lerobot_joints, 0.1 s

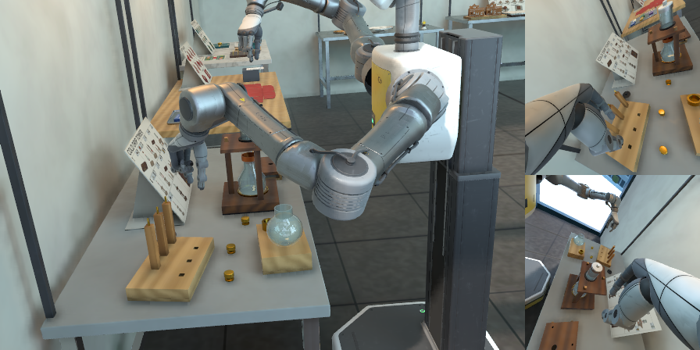R joints 90 110 -65 103 140 -82 -43, 463 -474 462, 0 1 -100, 44 90 1, 18, tips 15 27 134, 17 75 135, 7 47 80, -11 44 71. L joints 50 64 -28 114 89 -76 1, 622 253 285, -4 -3 -100, -60 80 0, 20, tips 14 -25 134, 16 -77 135, 7 -47 80, -11 -44 71. Torso joints 656. Base. Camera 456 1425 727, 1 -94 -35, -100 2 -7
{"right_j1.pos": 90.3, "right_j2.pos": 110.3, "right_j3.pos": -65.5, "right_j4.pos": 103.4, "right_j5.pos": 140.2, "right_j6.pos": -82.5, "right_j7.pos": -42.8, "right_grip.pos": 17, "right_thumb_x.pos": 14.7, "right_thumb_y.pos": 26.9, "right_thumb_z.pos": 133.9, "right_index_x.pos": 16.7, "right_index_y.pos": 74.7, "right_index_z.pos": 135.2, "right_middle_x.pos": 6.7, "right_middle_y.pos": 47.1, "right_middle_z.pos": 79.9, "right_ring_x.pos": -10.7, "right_ring_y.pos": 43.7, "right_ring_z.pos": 71.1, "left_j1.pos": 49.9, "left_j2.pos": 64.2, "left_j3.pos": -28.2, "left_j4.pos": 113.6, "left_j5.pos": 88.7, "left_j6.pos": -75.9, "left_j7.pos": 1.2, "left_grip.pos": 20, "left_thumb_x.pos": 14.4, "left_thumb_y.pos": -25.0, "left_thumb_z.pos": 133.9, "left_index_x.pos": 16.3, "left_index_y.pos": -76.7, "left_index_z.pos": 135.1, "left_middle_x.pos": 7.0, "left_middle_y.pos": -46.5, "left_middle_z.pos": 79.9, "left_ring_x.pos": -10.7, "left_ring_y.pos": -43.8, "left_ring_z.pos": 71.4, "t1.pos": 655.5, "forward.pos": 0.0, "left.pos": 0.0, "turn_left.pos": 0.0}

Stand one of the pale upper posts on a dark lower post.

{"right_j1.pos": 90.3, "right_j2.pos": 110.6, "right_j3.pos": -65.2, "right_j4.pos": 103.0, "right_j5.pos": 139.6, "right_j6.pos": -83.1, "right_j7.pos": -42.4, "right_grip.pos": 17, "right_thumb_x.pos": 14.4, "right_thumb_y.pos": 26.5, "right_thumb_z.pos": 134.4, "right_index_x.pos": 16.4, "right_index_y.pos": 74.7, "right_index_z.pos": 135.1, "right_middle_x.pos": 6.7, "right_middle_y.pos": 47.3, "right_middle_z.pos": 80.1, "right_ring_x.pos": -10.7, "right_ring_y.pos": 43.0, "right_ring_z.pos": 70.6, "left_j1.pos": 54.3, "left_j2.pos": 57.4, "left_j3.pos": -33.9, "left_j4.pos": 112.6, "left_j5.pos": 76.4, "left_j6.pos": -75.1, "left_j7.pos": 17.0, "left_grip.pos": 20, "left_thumb_x.pos": 14.2, "left_thumb_y.pos": -24.6, "left_thumb_z.pos": 133.9, "left_index_x.pos": 16.1, "left_index_y.pos": -76.3, "left_index_z.pos": 135.1, "left_middle_x.pos": 6.9, "left_middle_y.pos": -46.6, "left_middle_z.pos": 80.1, "left_ring_x.pos": -10.7, "left_ring_y.pos": -43.8, "left_ring_z.pos": 71.5, "t1.pos": 655.6, "forward.pos": 0.0, "left.pos": 0.0, "turn_left.pos": 0.0}
